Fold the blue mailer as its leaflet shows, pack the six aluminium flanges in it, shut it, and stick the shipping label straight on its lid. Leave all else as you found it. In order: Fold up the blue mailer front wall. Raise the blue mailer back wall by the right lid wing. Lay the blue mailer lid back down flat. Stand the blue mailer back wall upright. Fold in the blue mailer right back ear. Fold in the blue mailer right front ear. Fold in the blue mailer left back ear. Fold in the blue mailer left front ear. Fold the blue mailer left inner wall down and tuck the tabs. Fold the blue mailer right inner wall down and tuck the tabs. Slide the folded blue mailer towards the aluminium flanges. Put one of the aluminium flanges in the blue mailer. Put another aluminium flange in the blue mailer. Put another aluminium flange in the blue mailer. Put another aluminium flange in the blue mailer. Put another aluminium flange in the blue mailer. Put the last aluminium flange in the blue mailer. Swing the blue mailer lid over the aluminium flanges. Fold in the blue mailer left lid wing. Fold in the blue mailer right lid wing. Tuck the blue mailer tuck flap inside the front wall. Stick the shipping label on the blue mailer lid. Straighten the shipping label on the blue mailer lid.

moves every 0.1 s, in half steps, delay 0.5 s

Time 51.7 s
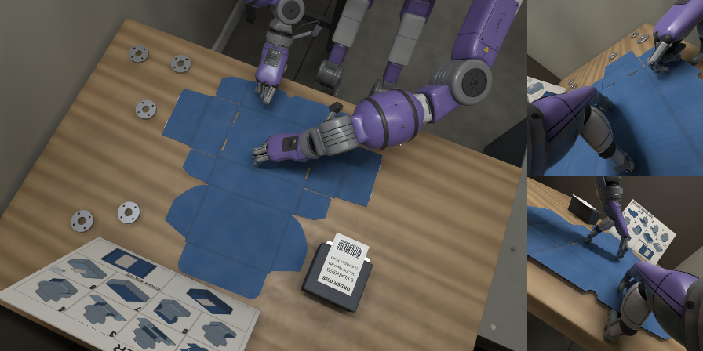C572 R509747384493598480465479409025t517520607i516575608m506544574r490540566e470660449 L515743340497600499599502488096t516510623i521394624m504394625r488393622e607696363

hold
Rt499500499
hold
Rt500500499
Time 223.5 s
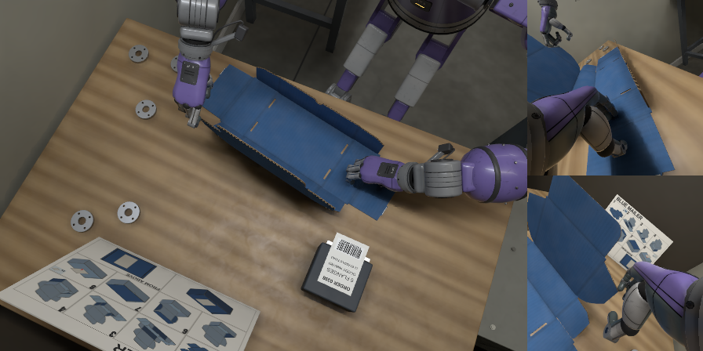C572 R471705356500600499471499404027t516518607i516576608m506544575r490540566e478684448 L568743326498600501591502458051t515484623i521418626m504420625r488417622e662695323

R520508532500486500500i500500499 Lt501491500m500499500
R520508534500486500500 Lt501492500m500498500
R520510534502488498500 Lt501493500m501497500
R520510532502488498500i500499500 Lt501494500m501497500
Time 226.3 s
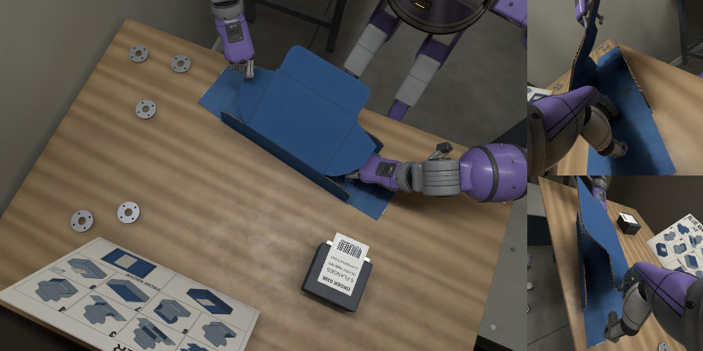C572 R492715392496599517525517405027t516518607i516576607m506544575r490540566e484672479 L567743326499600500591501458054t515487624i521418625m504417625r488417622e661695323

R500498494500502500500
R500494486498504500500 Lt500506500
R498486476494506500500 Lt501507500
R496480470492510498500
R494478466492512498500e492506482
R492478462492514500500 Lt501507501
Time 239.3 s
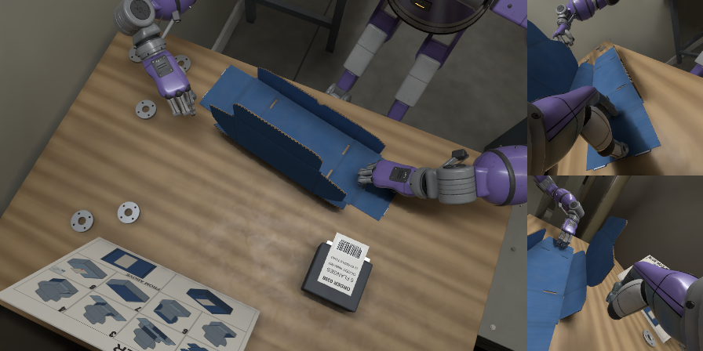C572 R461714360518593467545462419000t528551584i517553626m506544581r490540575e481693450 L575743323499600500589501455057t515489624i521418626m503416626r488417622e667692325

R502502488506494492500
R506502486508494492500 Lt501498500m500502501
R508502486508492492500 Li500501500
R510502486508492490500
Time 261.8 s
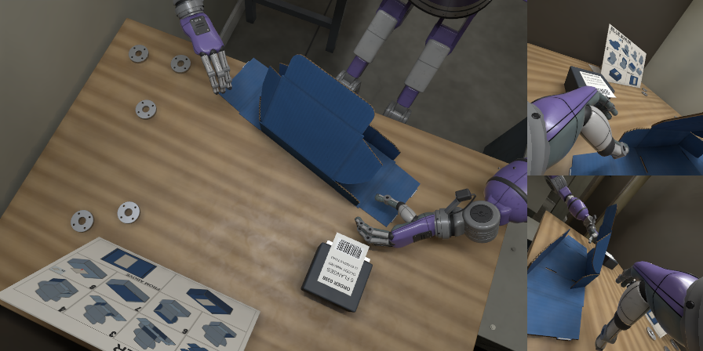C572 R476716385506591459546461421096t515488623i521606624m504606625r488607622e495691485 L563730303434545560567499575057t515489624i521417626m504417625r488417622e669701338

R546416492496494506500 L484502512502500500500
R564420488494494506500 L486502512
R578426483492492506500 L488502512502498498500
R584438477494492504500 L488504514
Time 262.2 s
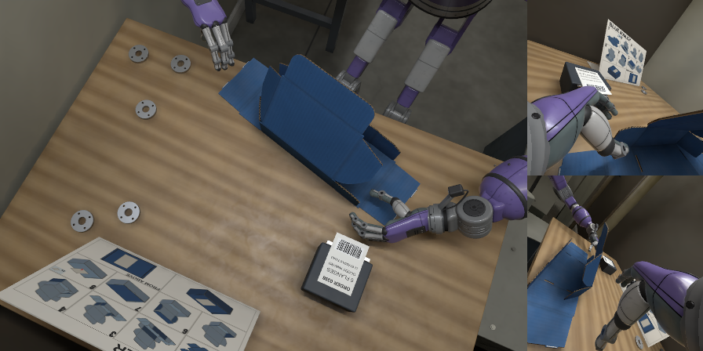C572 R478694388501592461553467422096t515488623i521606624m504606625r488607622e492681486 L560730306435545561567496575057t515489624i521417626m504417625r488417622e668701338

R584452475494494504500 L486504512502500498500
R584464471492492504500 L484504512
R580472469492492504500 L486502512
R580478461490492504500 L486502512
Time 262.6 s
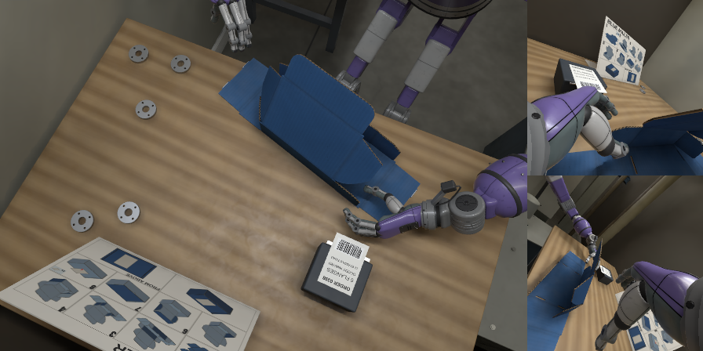C572 R489678386498591459558467426096t515488623i521606624m504606625r488607622e491678484 L557731308435545561566496575057t515489624i521417626m504417625r488417622e667701338

R582482455490492504500 L486502512
R582488449490492504500 L486504512
R582492445490492506500e497500422 L486504514
R582494443492494506500 L486504514
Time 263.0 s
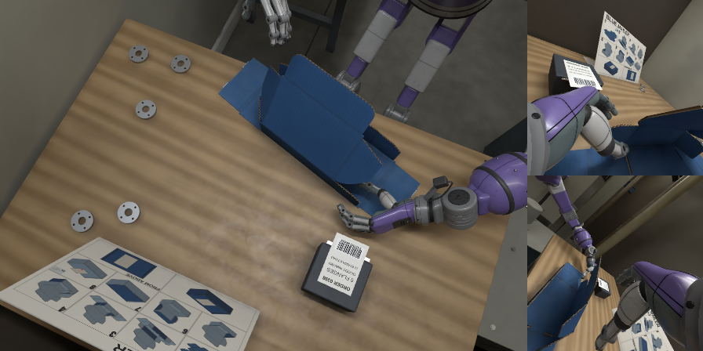C572 R507669380497589454563466430096t515488623i521606624m504606625r488607622e488678477 L554732311435545561566494575057t515489624i521417626m504417625r488417622e665701337

R580498447492494504500 L486502514e492492496
R578508451492494504500 L486502512
R576520455494494504500 L486504512
R576532455496494504500 L486506514
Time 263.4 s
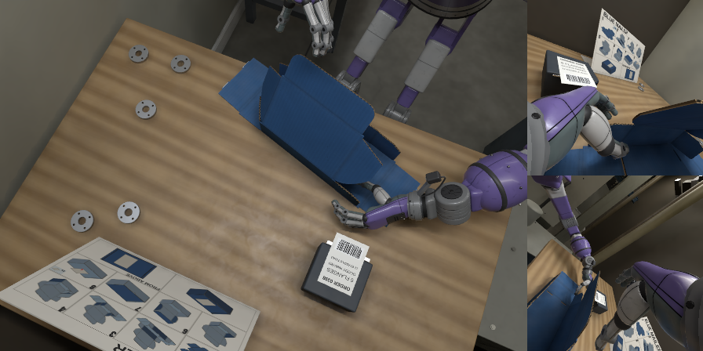C572 R524665370497586448568464436096t515488623i521606624m504606625r488607622e487679463 L551732314435545561566494575057t515489624i521417626m504417625r488417622e664702337

R576540457496494506500 L486502512
R568544461494494506500 L488502510
R558544466 L488502510
R546540472496496502500 L490502508500500498500
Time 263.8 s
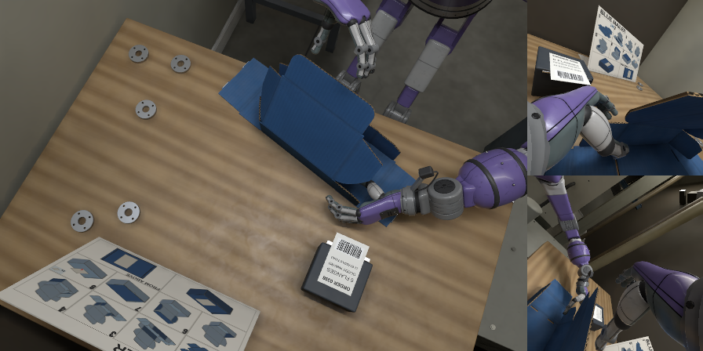C572 R542666359496583444572464441096t515488623i521606624m504606625r488607622e488679446 L548733316435545561566494575057t515489624i521417626m504417625r488417622e663701336

R536532480 L494500506
R522520488498498502500 L498500502
R510508496
L498500502
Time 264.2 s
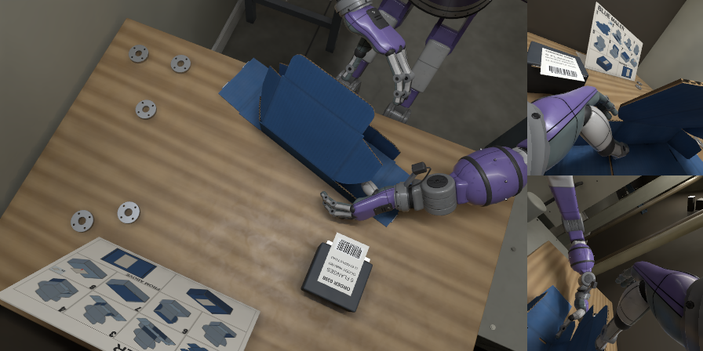C572 R557674350495581441576465445096t515488623i521606624m504606625r488607622e493683431 L545733319435545561566494575057t515489624i521417626m504417625r488417622e661701336

R500500500
L500500500
Lt500495500i500505500m500505500r500505500
hold
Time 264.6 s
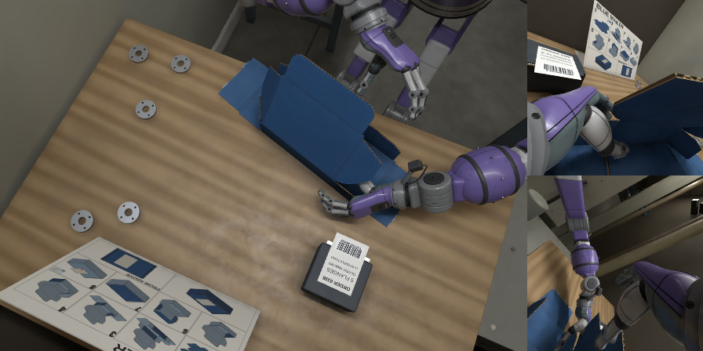C572 R564680346495580440577465447096t515488623i521606624m504606625r488607622e497687425 L544734320435545561566493575057t515489624i521417626m504417625r488417622e660701336

Lt500495500i500505500m500505500r500505499
Lt500496500i500505500m500505500r500505499
Lt500496500i500505500m500505500r500505500
Lt500496500i500506500m500505500r500505500
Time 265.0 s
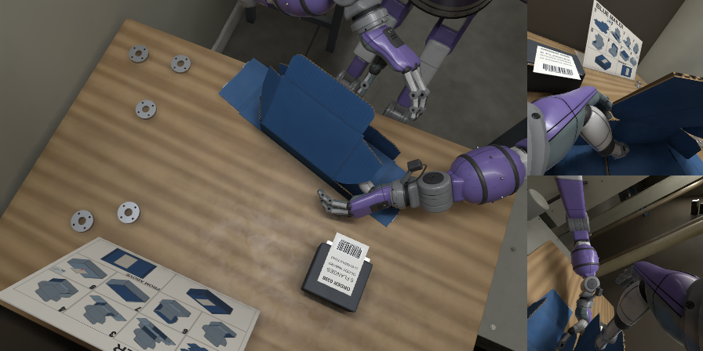C572 R564680346495580440577465447096t515488623i521606624m504606625r488607622e497687425 L544734320435545561566493575057t515489624i521417626m504417625r488417622e660701336

Lt500496500i500506500m500505500r500505500
Lt500496500i500506500m500505500r500505500
Lt500495500i500506500m500505500r500505500
Lt500495500i500506500m500505500r500505500
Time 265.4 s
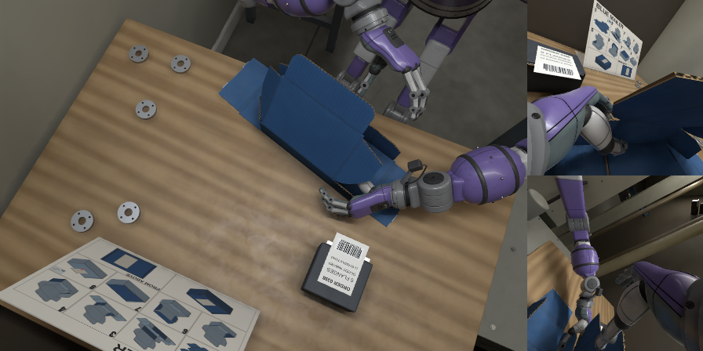C572 R564680346495580440577465447096t515488623i521606624m504606625r488607622e497687425 L544734320435545561566493575044t515483625i521424626m504424625r488424621e660701336

Lt500495500i500506500m500505500r500505500
Lt500495500i500506500m500505500r500505500
Lt500495500i500506500m500505500r500505500
Lt500495500i500506500m500505500r500505500
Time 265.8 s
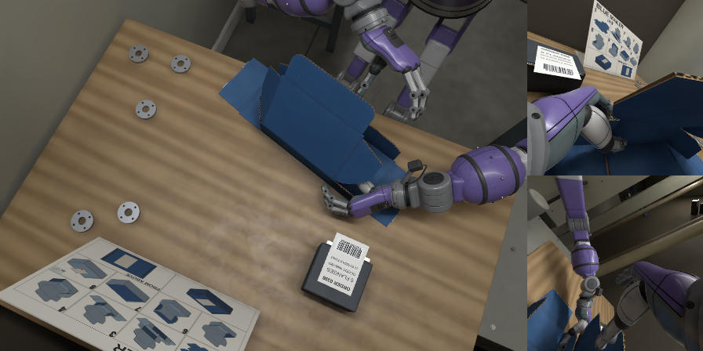C572 R564680346495580440577465447096t515488623i521606624m504606625r488607622e497687425 L544734320435545561566493575032t515478625i521432626m504431625r488430621e660701336

Lt500495500i500506500m500505500r500505500
Lt500495500i500506500m500505500r500505500
Lt500494500i500506500m500505500r500505500
Lt500494500m500505500r500505500
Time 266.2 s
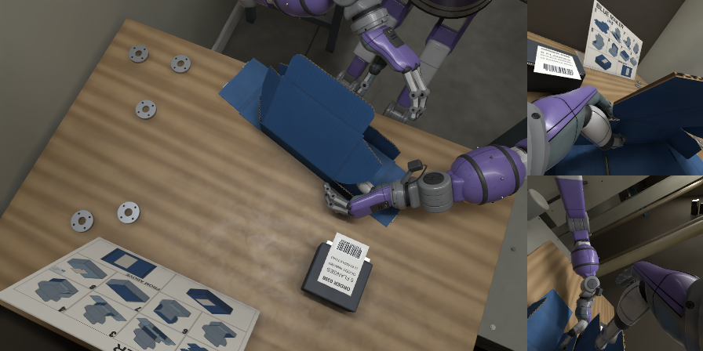C572 R564680346495580440577465447096t515488623i521606624m504606625r488607622e497687425 L544734320435545561566493575020t515472625i521439626m504437625r488436622e660701336

Lt500494500m500505500r500505500
Lt500498500i500504499m500501500r500505500
Lt501488495i499510496m500502498r500507500
Lt502477490i498517493m501505497
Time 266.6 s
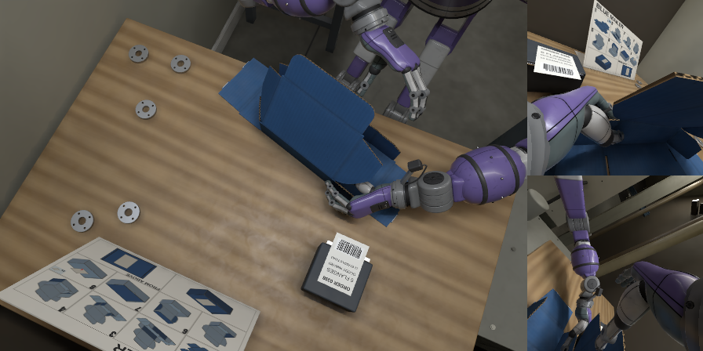C572 R564680346495580440577465447096t515488623i521606624m504606625r488607622e497687425 L544734320435545561566493575007t515466625i521446626m504443625r488443622e660701336

Lt504469485i498520491m501507496r501505498
Lt503470485r501506497
Lt503469485i496520490m500506497
Li497521490r501504498
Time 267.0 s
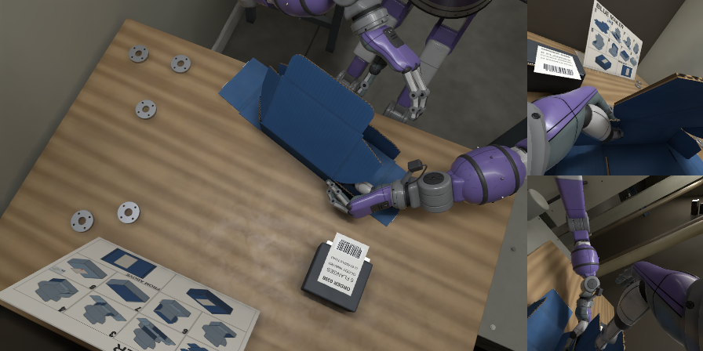C572 R564680346495580440577465447096t515488623i521606624m504606625r488607622e497687425 L544734320435545561566493575000t515463625i521449626m504447625r487449622e660701336

Lr501504498
hold
hold
L500502500
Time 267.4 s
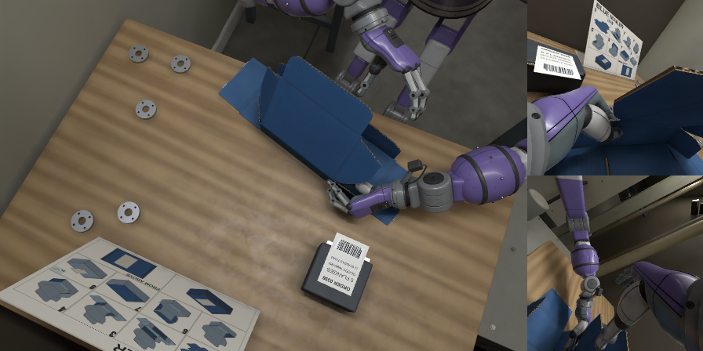C572 R564680346495580440577465447096t515488623i521606624m504606625r488607622e497687425 L544734320435546561566493575000t516461624i521449626m505449624r487451622e660701336

L500506500
L500510500
L500512500
L500514502
hold
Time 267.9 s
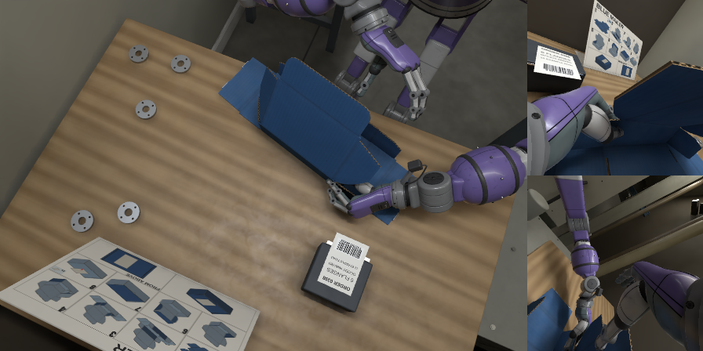C572 R564680346495580440577465447096t515488623i521606624m504606625r488607622e497687425 L544734320435545561566493575000t516462624i522449626m504450624r487452622e660701336

hold
hold
hold
hold
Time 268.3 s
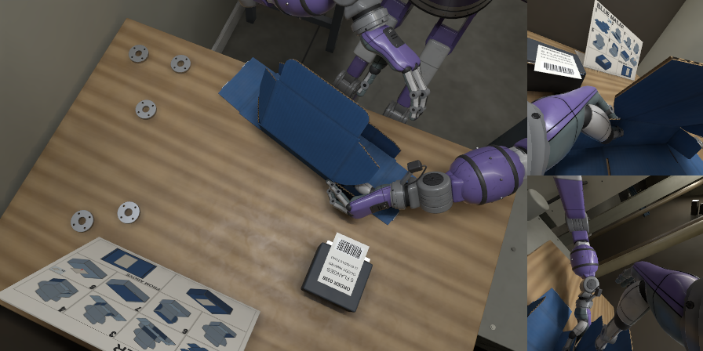C572 R564680346495580440577465447096t515488623i521606624m504606625r488607622e497687425 L544734320435545561566493575000t517461624i522449626m504450623r488452621e660702336

R498500498498502502500 Lt500470485i496522489
R496502494496504506500
R492502490492504510500
R488498486490506512500
R486498482490508512500
R484498478490508512500
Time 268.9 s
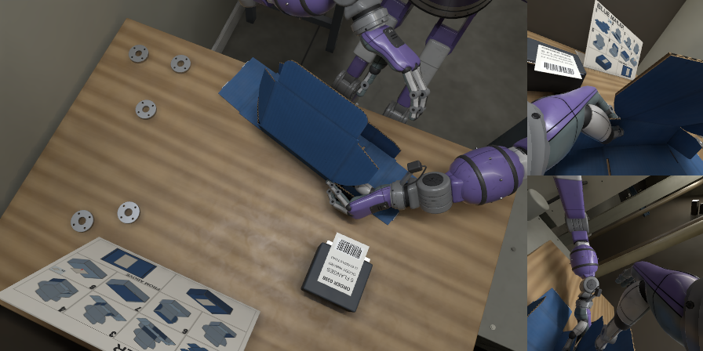C572 R564680346495580440577465447096t515488623i521606624m504606625r488607622e497688425 L544734320435545561566494575000t517461624i522449626m504450623r488453621e660702336

R480494476490508510500
R476488472492508506500
R470482466494510502500
R466478462494510502500
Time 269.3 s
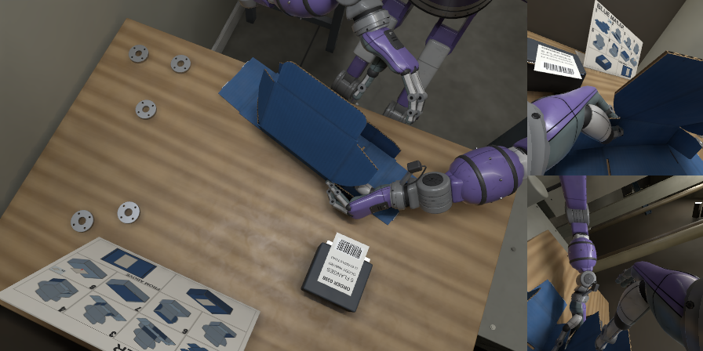C572 R561680343487575436578468446096t515488623i521606624m504606625r488607622e497687425 L544734320435545561566494575000t517461624i522449626m504450623r488453621e660702336

R464478460494508502500
R462480458494508500500 Lt499471486i497523489m500505498r501504498
R462488460496508500500
R462496460496508502500 L502512504
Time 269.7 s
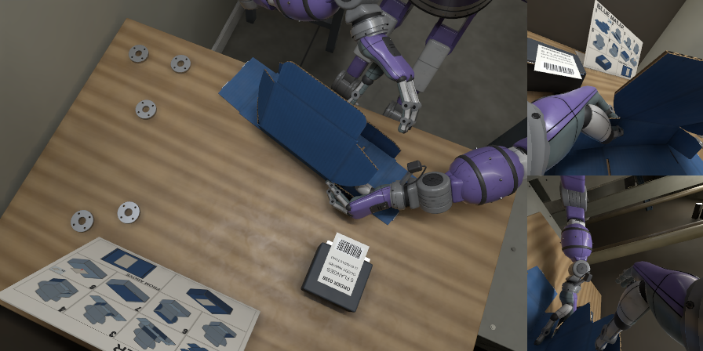C572 R557678338478570432576469443096t515488623i521606624m504606625r488607622e498687424 L544734320435545561566494575000t517461624i522449626m504450623r488453621e660702336

R464500460496508502500 Li497525488
R466502460496508500500
R464502460496508500500 L502512504r500501499
R464502460496508502500
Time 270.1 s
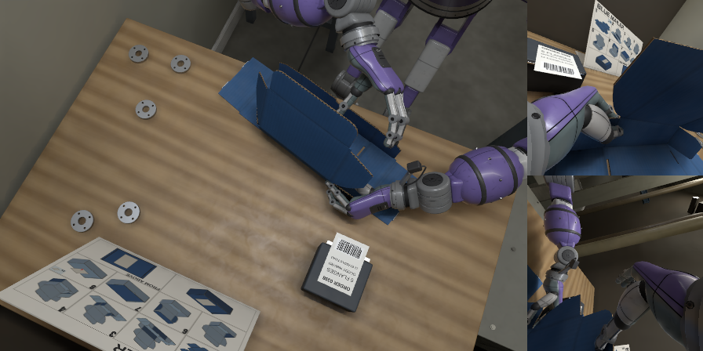C572 R549673329474567431572467440096t516488623i521606624m504606625r488607622e498685421 L543734320435545561566494575000t517461624i521448626m504450624r488453621e659702336

R468502464496506502500
R474504470496506502500t499500500
R480504478 L502512504t497472486
R486502482498502500500
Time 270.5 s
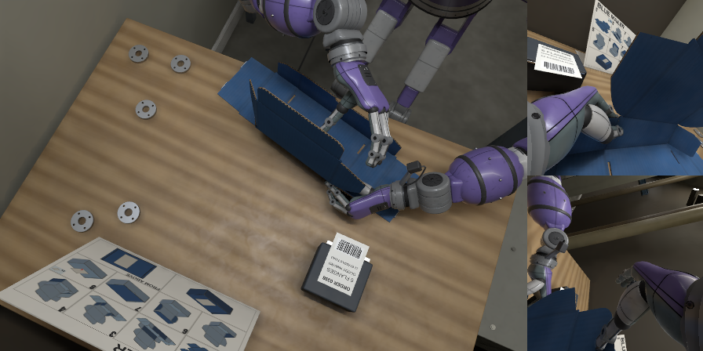C572 R541673320469566431569466436096t515488623i521606624m504606625r488607622e499685419 L543735320435545561566493575000t517460624i522447626m504451624r488454620e659702336

hold
R498500496t498500500 Li496526487r500500501
hold
hold
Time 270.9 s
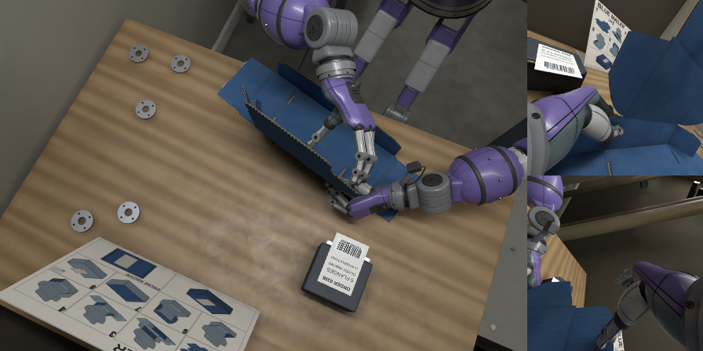C572 R535674313465564431566465434096t516488623i521606624m504606625r488607622e501685417 L543735319435545561566493575000t518460624i522447626m504451624r488454620e659702336

Lt496472487r501503499
R496502496 L502512504
R492506490500502500500
R484510482
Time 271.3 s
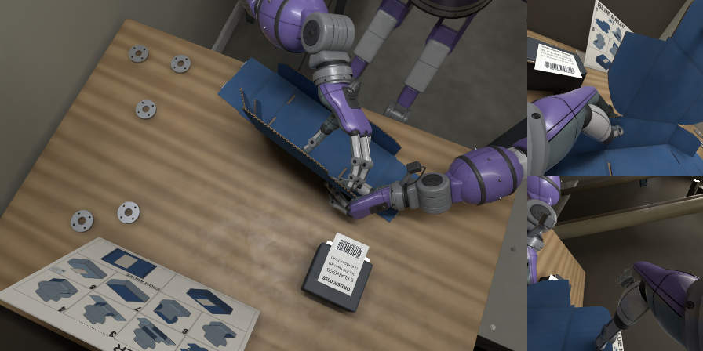C572 R533674311465563431566464434096t515488623i521606624m504606625r488607622e501685417 L543735319435545561566493575000t517460624i522447626m504451624r488454621e659702336

R476514474498502500500
R470516470498504500500
R470516470
R472516470498502500500
R472518470498504498500t501500500
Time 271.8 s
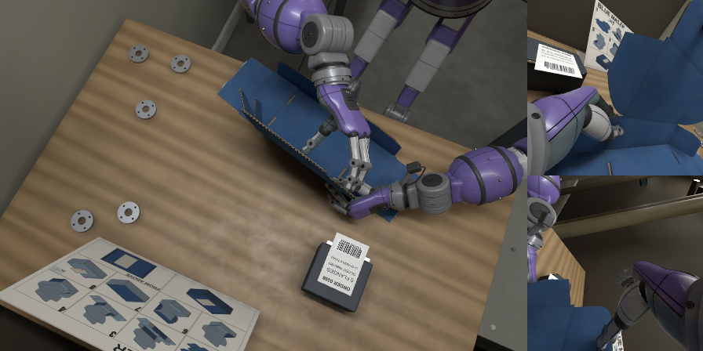C572 R533674311464563431565464433096t515488623i521606624m504606625r488607622e501685416 L543735319435545561566493575000t517460624i522447626m504451624r488455621e659702336

R474520470498504500500 Lt495472486r500502499
R476522470
R476524470498504500500
R476526470498504500500
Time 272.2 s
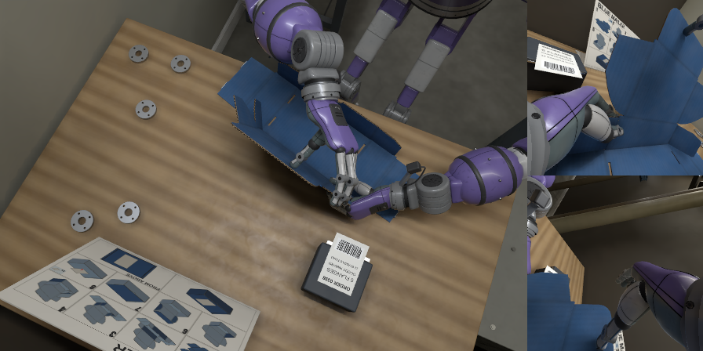C572 R527677305463563432564464432096t514488623i521606624m504606625r488607622e502686415 L543735319435545561566493575000t517460624i522447626m504451624r488455621e659702336

R476528472498504502500
R478528474498504502500
R480530474500504502500 L502512504t494472486
R480530476500504500500
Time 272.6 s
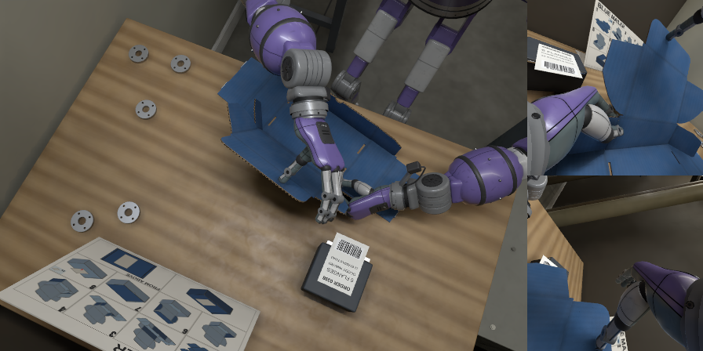C572 R521681298462562432562463431096t515488623i521606624m504606625r488607622e504686413 L543735319435545561566493575000t517460624i522447626m504451624r488455621e659702336

R478532478498504500500 Li496526488
R480536480498504500500 L502512506
R482538482498504500500 Lt493473487
R484538482498504500500
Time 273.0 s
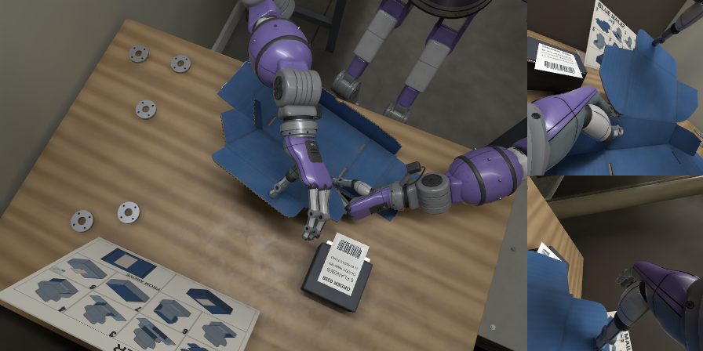C572 R516688292459561433560462429096t516488623i521606624m504606625r488607622e508688409 L543735319435545561566493575000t517460624i522447627m504451624r488456621e659702336

R486536482
R488532484498502502500t500499499 L502512504
R490526488
R494520492498502500500
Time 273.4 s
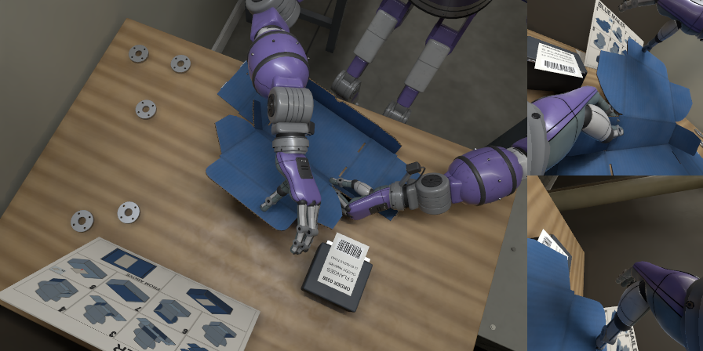C572 R512694287457561433558462428096t515488623i521606624m504606625r488607622e510689408 L543735319435545561566493575000t517460624i522446627m504451623r488456620e659703336

R498512494t500502500
R500508498t501504501 Lt492472486
R500502500t502505502 L502514506
Rt503505502
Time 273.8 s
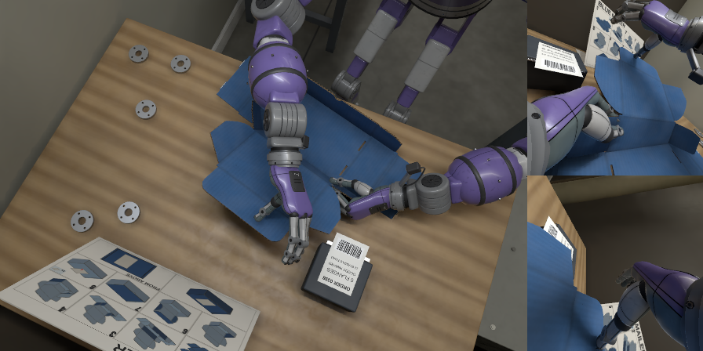C572 R509702284455560434557462427096t515487623i521606624m504606625r488607622e513691406 L543736319435545561566493575000t518461624i522446627m504452623r488457620e659703336

R500500498t503505502
Lt491472486m501502498
Rt502502500
Rt502500500
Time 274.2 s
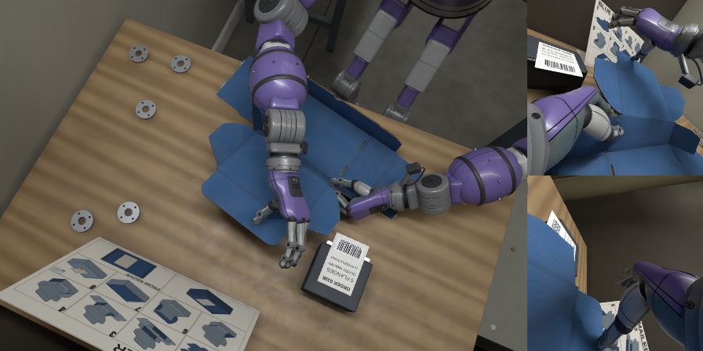C572 R508704283454560434556461427096t513488622i521606624m504606625r488607622e514692405 L543736319435545561566493575000t518461624i522447627m504452623r488457620e659703336

Rt502499499 Lm500502499
hold
hold
hold
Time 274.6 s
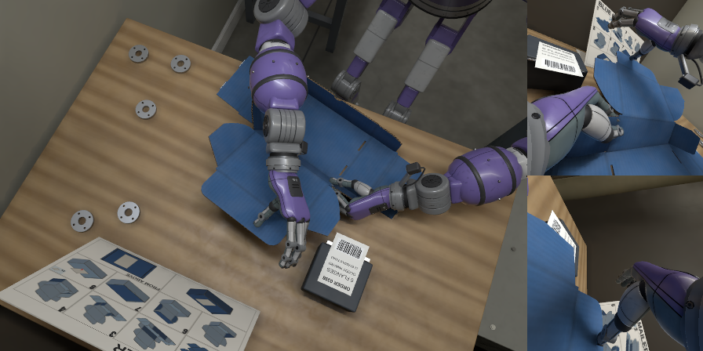C572 R508704283454559434556461427096t515493624i521606624m504606625r488607622e514692405 L543736319435544561566493575000t518461624i522447627m504452623r488457620e659703337

Lt490473486
hold
hold
hold
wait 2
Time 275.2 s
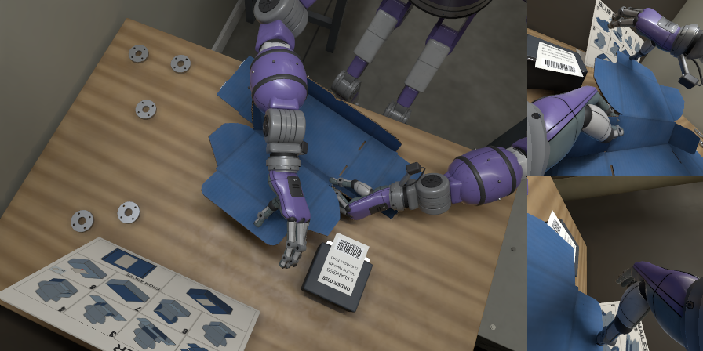C572 R508704283455559434556461427096t516492623i521606624m504606625r488607622e514692405 L543736319435544561566493575000t517461624i522447627m504451623r488457620e659703337

hold
hold
hold
hold
hold
hold
Li496527487m500501500
hold
hold
Rt501500500
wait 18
Rt501500500
Rt501500500
Rt500499500
Rt500499500
Rt500499500
Rt501500500
hold
hold
hold
hold
hold
hold
hold
hold
Li496528486
hold
hold
hold
hold
Rt501500500
Rt501500500
Rt501500500
Rt501500500
Rt500500499
Rt500500499
Rt501500500 L502514504
Rt500500501
R498506498
R498514496
R496526494500502500500
R494536492
R492538490t501499499
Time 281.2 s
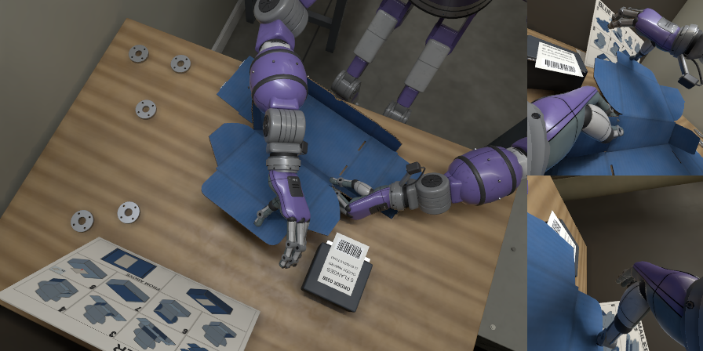C572 R508704283455559434556461427096t516492622i521606624m504606625r488607622e514692405 L543736319435544561566493575000t517461624i522447627m504451624r488457620e659703337

R492534490500502500500
R494528492t502500500
R498522496t502500500
R498514498
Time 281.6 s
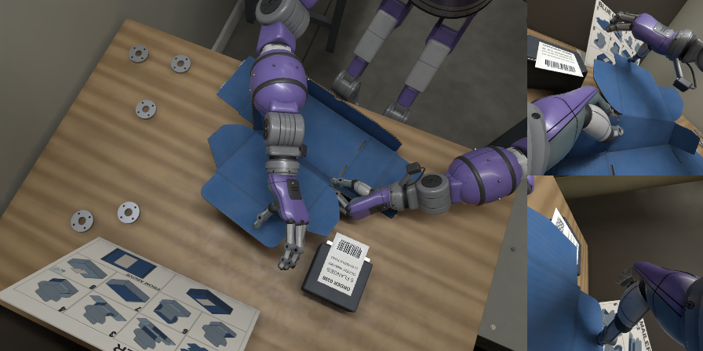C572 R508708282454559434555461426096t515493623i521606624m504606625r488607622e515693405 L543736319435544561566493575000t518461624i522447627m504451624r488457620e659703337

Rt502500500
hold
hold
hold
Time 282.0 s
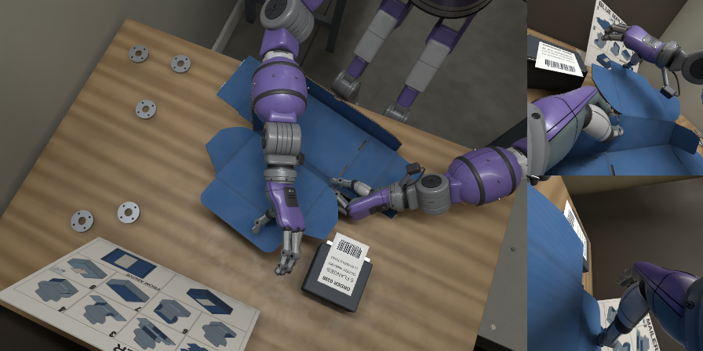C572 R506714280453559434555461426096t515492623i521606624m504606625r488607622e517694403 L543736319435544561566493575000t518460624i522446627m504451624r488457620e659703337

hold
Rt502500500
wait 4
R502484504t503500500
R508462508502498498500
R514438516e474482514
R518424524504496498500t501500500
R524420534504496496500
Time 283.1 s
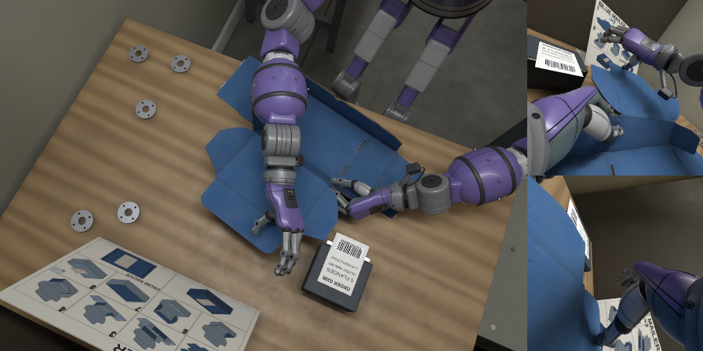C572 R506715280453559434555461426096t515492622i521606624m504606625r488607622e518694403 L543736319435544561566493575000t518460624i522446627m504451624r488457620e659703337

R532422540504496496500t499498501
R538428544506496496500t498496501 Li496529485
R542432546506496494500
R542438552508496490500 L502512504
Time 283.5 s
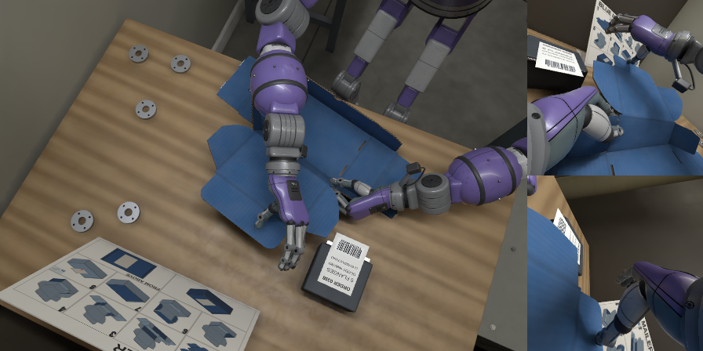C572 R508706283454560435555462426096t518492622i521606624m504606625r488607622e515692405 L543736319434544561565493575000t518460624i522447627m504451624r488457620e659703337

R542442558510496488500t499500500
R538446564516496486500
R531454568520496482500t499501500i500499501m500499500r500498500
R527472574520498482500t500501500
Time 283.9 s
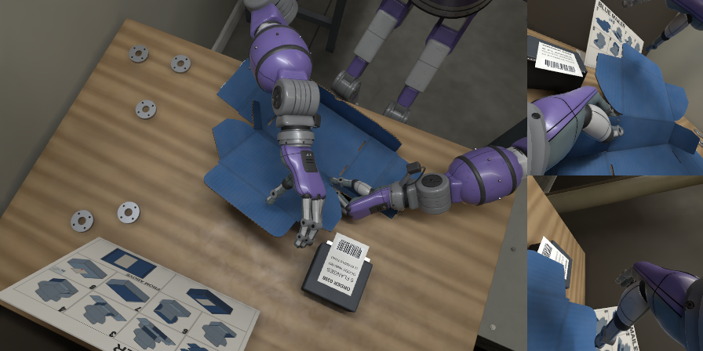C572 R516689292458564436556463426096t516488623i521606624m504606625r488607622e508688409 L544736320435545561566493575000t517461624i522447627m504451624r488457620e659703337

R521496580520502484500t500502501i500497501m500497500r500498500
R515514586520504486500r500499500
R509524592520504486500t500502501i500497501r500498500
R505534594518504486500m500498500r500498500
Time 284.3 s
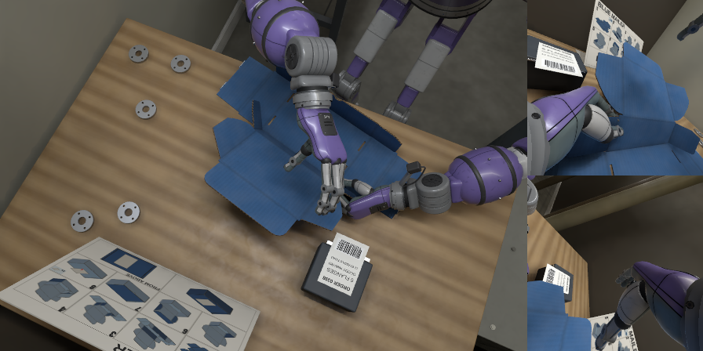C572 R524678305466573440555464425096t515488623i521606624m504606625r488607622e504684413 L544736320435545561566493575000t517461624i522447626m504451624r488457620e659703337

R501540596518504486500t500503500i500497500m500497500
R497544586520504486500t500505501i500497500m500499500r500498500e475512566
R495546578520504484500t500510502i500495501m500498500r500497500
R496548564520506484500t500502500i501500500
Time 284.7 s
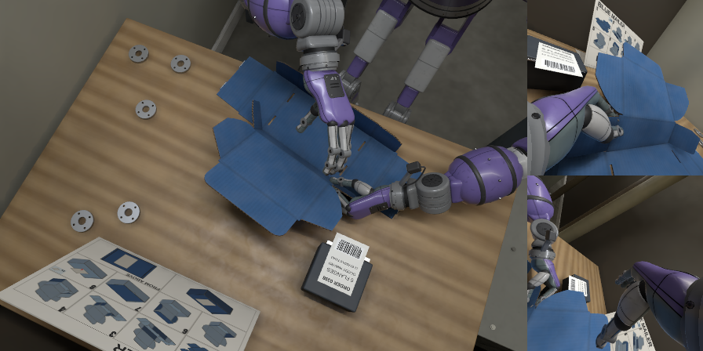C572 R529677324473583452550469419096t515490624i521603625m504604625r488604622e499682419 L544736320435545561566493575000t517461624i522447626m504451624r488457620e659703337

R496550552520506484500t500506501i500497501m500497500r500497500
R496556540522508482500t500497499i500501499r500499500
R496560534524510478500t500502500i500499500r500497500
R494568530524510478500t500511501i500494501m500496500
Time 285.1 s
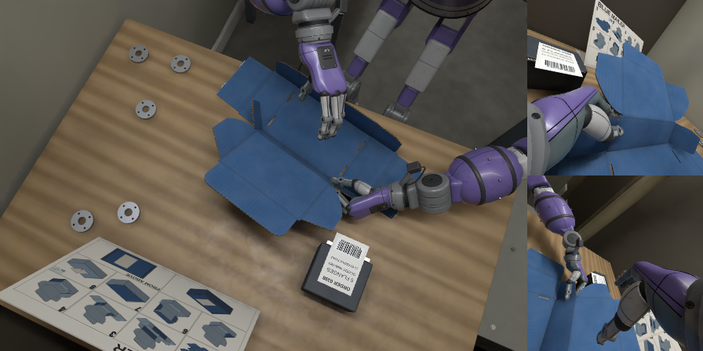C572 R530687346482592465544476414089t515496625i520599626m504602625r488601622e492686436 L544736320435545561566493575000t517461624i522447626m504451624r488457620e659703337

R492572526522510480500t500501499i500497500r500497500
R494572518520508482500t500502500i500498500m500498500
R496564510518508484500t500494499i500503499m500498500
R496550504514506488500t500499500r500499500
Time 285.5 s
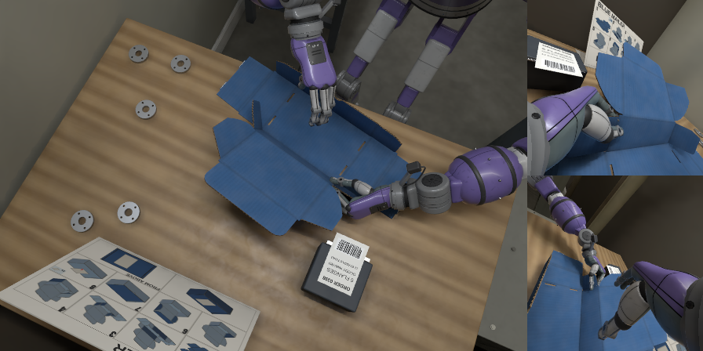C572 R529697355491597478537483409085t515498625i521597626m504599625r488599622e491689443 L544736320435545561566493575000t517461624i522447626m504451624r488457620e659703337

R496534502510504492500t500505500i500499500m500497500
R498516500t500499500i500501500m500499500
Rt500503500i500497500m500498500
R500500500500500500500t500496499i500500499m500501500
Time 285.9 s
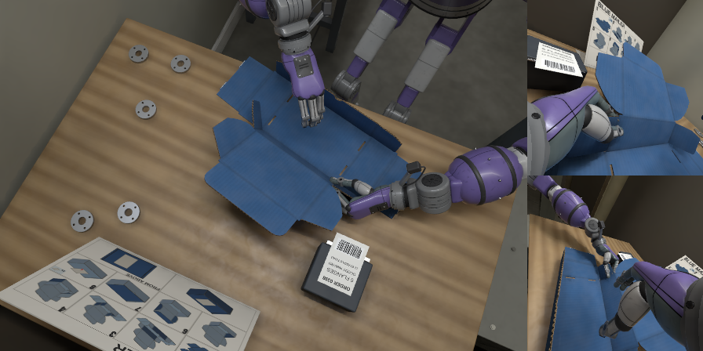C572 R529712361504600494529493405078t515502625i521594626m504596625r488596622e492694449 L544736320435545561566493575000t517461624i522447626m504451624r488457620e659703337

hold
R498504498i500501500
R498516498
R498532498
